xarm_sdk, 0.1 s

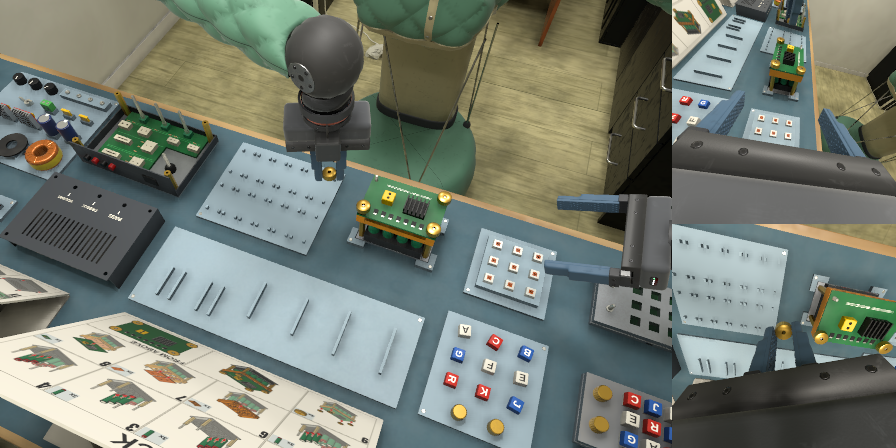R 736 41 125, 0 0 -100, -40 92 0, 21. L 727 373 137, 0 -91 -41, -100 0 0, 96. Base. Camera 1134 222 698, -47 -21 -86, -38 93 -1
right.set_servo_cartesian([735.8, 40.6, 125.1, -179.9, 0.0, -156.4])
right.set_gripper_position(161)
left.set_servo_cartesian([727.4, 373.2, 136.6, -179.6, -66.1, -90.2])
left.set_gripper_position(745)
base.move(0.0, 0.0, 0.0)

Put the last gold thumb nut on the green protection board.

right.set_servo_cartesian([713.7, 71.7, 127.5, -180.4, 0.2, -141.4])
right.set_gripper_position(0)
left.set_servo_cartesian([727.6, 372.8, 136.6, -179.6, -66.1, -90.2])
base.move(0.0, 0.1, 0.0)
